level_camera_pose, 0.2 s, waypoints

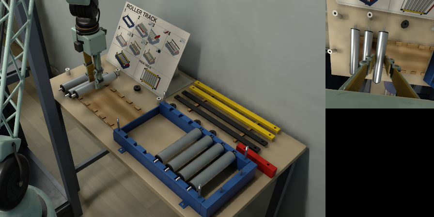R -284 909 1239, 0 100 0, 68 0 -73, 37. Camera 990, 0 65 76, 100 0 0
R429727560500600500568500427037

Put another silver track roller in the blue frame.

R434716555500600500568500427027
